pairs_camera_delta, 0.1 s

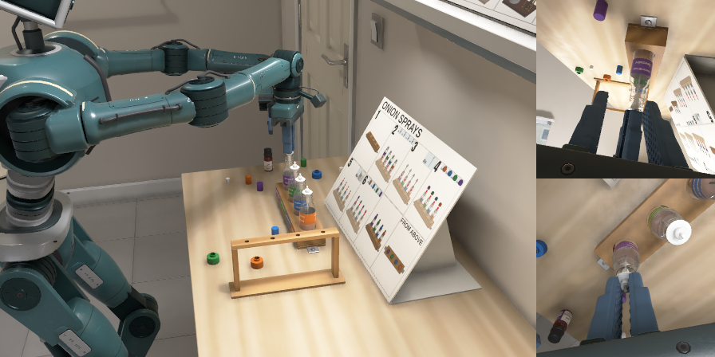R 51 -77 1480, 4 90 44, -34 42 -84, 9. L 29 -131 1586, -2 88 -47, 100 -1 -6, 34. Base. Camera 1575, -4 -90 -44

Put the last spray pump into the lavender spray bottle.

R: position x=+0 y=+9 z=+5 rotation rx=+0.1 ry=+0.1 rz=+0.0 grip=-9 | base forward=+0 left=+0 turn_left=+0.0
